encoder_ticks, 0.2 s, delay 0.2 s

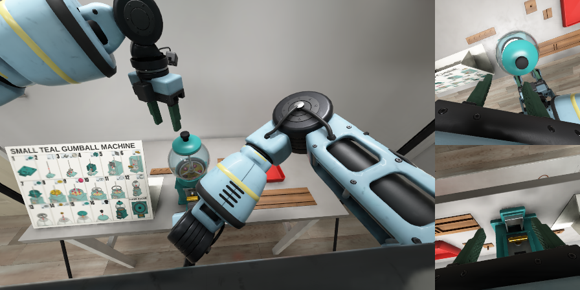R joints 108 -6 -120 120 -128 80 -49, 328 46 79, 55 5 -83, -8 100 0, 84. L joints 120 25 -84 90 107 -103 -145, 450 100 362, 0 0 -100, -54 -84 0, 55. Torso joints 504. Base. Camera 115 -7 576, 74 -6 -67, -8 -100 0
3276,1985,681,3410,588,2958,1495,84,3408,2333,1092,3077,3269,873,404,55,504,0,0,2048

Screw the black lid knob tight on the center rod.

3339,2082,682,3535,578,2899,1414,84,3431,2420,1083,3141,3298,865,542,59,504,0,0,2048
